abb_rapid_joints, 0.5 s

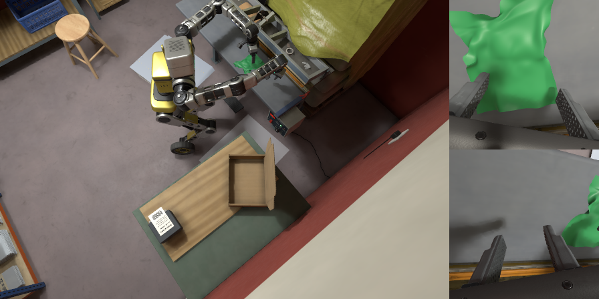R joints 108 -1 -121 40 -41 80 -25, 570 0 851, -6 25 -97, -84 52 18, 50. L joints 95 46 -91 101 -87 87 -116, 468 188 805, 7 -5 -100, -15 99 -6, 87. Torso joints 228. Base. Camera 234 -942 2233, 2 33 -95, 100 -5 0
T_ROB_R: MoveAbsJ [108.1,-0.7,-120.6,40.3,-41.2,80.4,-24.6], vmax, fine, tool0;
T_ROB_R: g_MoveTo 49.5;
T_ROB_L: MoveAbsJ [95.5,45.9,-91.4,100.6,-87.4,87.0,-116.4], vmax, fine, tool0;
T_ROB_L: g_MoveTo 87.0;
Set_torso [227.7];
Set_base [0.0,0.0,0.0];

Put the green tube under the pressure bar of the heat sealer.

T_ROB_R: MoveAbsJ [109.2,-0.9,-122.1,42.1,-38.4,79.6,-2.8], vmax, fine, tool0;
T_ROB_L: MoveAbsJ [95.5,48.6,-90.4,103.7,-87.4,86.6,-125.2], vmax, fine, tool0;
T_ROB_L: g_MoveTo 81.0;
